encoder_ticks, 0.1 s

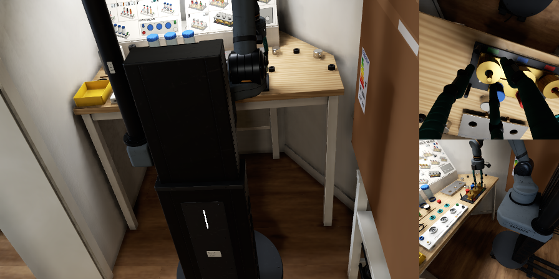R joints 73 -71 26 109 -14 53 -75, 454 -157 899, 0 0 -100, -86 51 0, 59. Torso joints 712. Base. Camera -930 -234 1632, 78 18 -60, 11 -98 -15
2875,1235,2341,3286,1889,2650,1197,59,712,0,0,2048

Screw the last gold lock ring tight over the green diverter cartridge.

2868,1243,2340,3290,1890,2647,861,59,712,0,0,2048
